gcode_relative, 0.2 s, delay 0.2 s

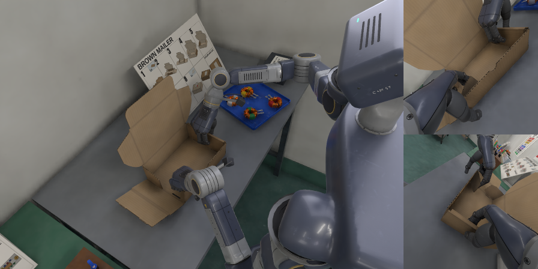R 481 -164 43, 1 -5 -100, 13 99 -5, 3, tips 16 38 124, 24 57 124, 9 57 123, -10 44 55, -23 41 51. L 435 54 49, 3 -1 -100, -92 38 -4, 66, tips 15 -7 125, 24 -92 125, 6 -84 125, -10 -40 66, -21 -39 59. Base. Camera 105 477 922, 35 -56 -75, -88 -47 -6

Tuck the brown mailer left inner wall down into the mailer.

T1 G91 G1 X0.0 Y0.0 Z0.0 A0.0 B0.0 C0.0 S0.0
T2 G91 G1 X0.5 Y-4.5 Z-2.2 A-0.1 B0.0 C1.1 S56.7
T2 M100 (thumb) 0.0 -2.2 0.0
T2 M100 (middle) 0.0 3.0 0.0
